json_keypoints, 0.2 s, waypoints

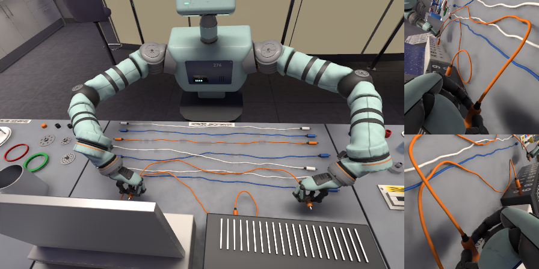R 619 -215 55, 36 -20 -91, 2 98 -20, 3, tips 15 28 90, 15 48 91, 6 38 52. L 611 306 57, 37 -1 -93, -1 100 -1, 3, tips 16 -27 90, 15 -48 91, 5 -38 52. Base. Camera 857 60 634, -65 -10 -75, -8 99 -6
{"right": {"points": [575.9, -191.1, 164.9, 618.6, -225.9, 57.7, 619.1, -203.5, 53.0], "thumb": [15.0, 27.7, 90.1], "index": [15.4, 48.4, 91.5], "middle": [5.7, 37.9, 52.1]}, "left": {"points": [566.9, 306.4, 169.2, 610.6, 317.2, 57.3, 610.9, 294.4, 57.6], "thumb": [16.2, -27.3, 90.1], "index": [15.3, -47.9, 91.3], "middle": [5.1, -37.6, 52.1]}, "base": [0.0, 0.0, 0.000]}

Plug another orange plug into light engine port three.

{"right": {"points": [589.9, -187.7, 157.2, 633.3, -220.0, 49.7, 633.3, -200.5, 45.6], "thumb": [16.0, 38.2, 85.4], "index": [17.3, 38.4, 85.6], "middle": [5.6, 38.0, 52.0]}, "left": {"points": [580.6, 304.9, 161.0, 625.4, 313.1, 49.5, 625.2, 293.1, 49.7], "thumb": [17.0, -37.6, 85.6], "index": [17.0, -38.0, 85.5], "middle": [5.1, -37.6, 52.0]}}
